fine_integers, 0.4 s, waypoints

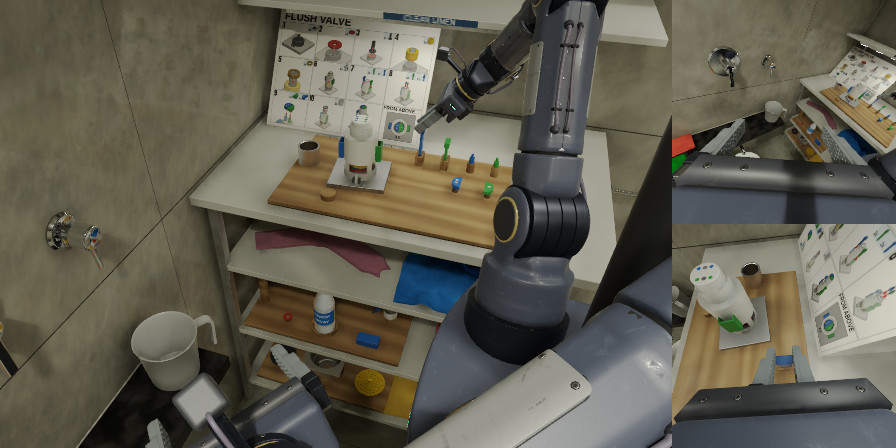R 332 -585 115, 65 2 -76, 4 -100 0, 23. L 309 284 295, 68 -59 -44, -59 -79 17, 110. Base. Camera 116 498 707, 29 -72 -63, -93 -36 -1
33183,-58532,11478,-29318,-519,-10871,2285,30923,28441,29458,22496,-6134,13106,11000,0,0,0

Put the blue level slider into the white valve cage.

33252,-56579,13640,-29313,-540,-10893,0,30940,28403,29463,22488,-6131,13110,11000,1,-1,-2
